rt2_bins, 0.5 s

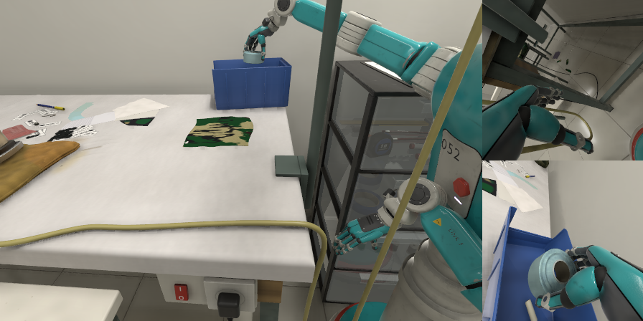R 433 -464 929, 16 8 -98, 81 -58 8, 56, tips 9 -2 82, 14 64 82, 2 63 83, -9 58 80, -18 59 72. L 207 -7 632, 0 0 -100, -100 0 0, 63, tips 10 8 81, 14 -69 82, 3 -70 83, -8 -70 80, -19 -69 68. Camera 398 357 1058, 9 -85 -52, -100 -9 -3

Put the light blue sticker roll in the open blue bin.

0 131 128 78 137 139 131 88 129 128 128 128 128 128 128 128 128 128 128 128 128 128 128 128 128 128 128 128 128 0 128 128 128 128 128 128 128 128 128 128 128 128 128 128 128
